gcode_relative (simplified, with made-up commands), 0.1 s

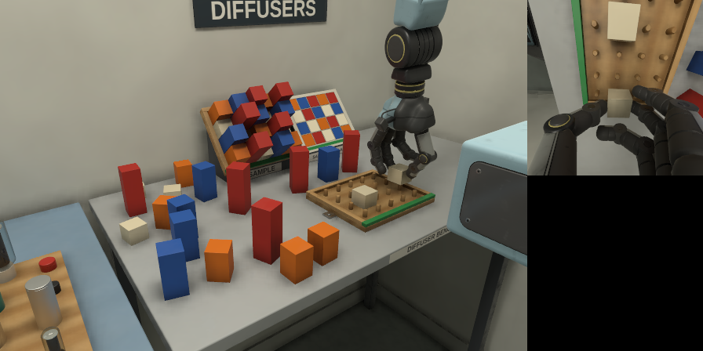R 546 -222 934, 3 -12 -99, 100 1 3, 32, tips 0 -23 175, 30 37 178, 0 32 181, -30 -17 149. Base. Camera 22 512 1286, 77 -50 -40, -55 -83 -2

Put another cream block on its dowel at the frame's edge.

G91 G1 X-0.6 Y-0.3 Z-1.1 A-0.1 B-0.2 C0.0 S17.1
